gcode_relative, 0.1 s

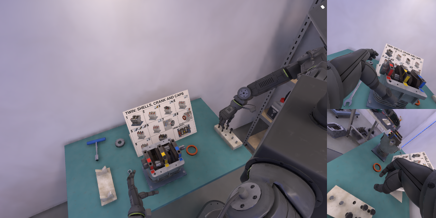R 317 -323 185, 0 1 -100, 40 92 0, 14, tips 12 21 105, 12 58 105, 6 37 62, -8 34 55, -18 33 50. L 416 205 227, 13 -92 -36, -98 -7 -20, 81, tips 12 25 95, 18 -104 95, 3 -104 96, -10 -104 93, -24 -101 75. Base. Camera 138 363 976, 48 -50 -72, -75 -66 -4

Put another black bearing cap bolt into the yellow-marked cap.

T1 G91 G1 X-4.8 Y-17.1 Z-8.3 A0.0 B0.0 C0.0 S13.8
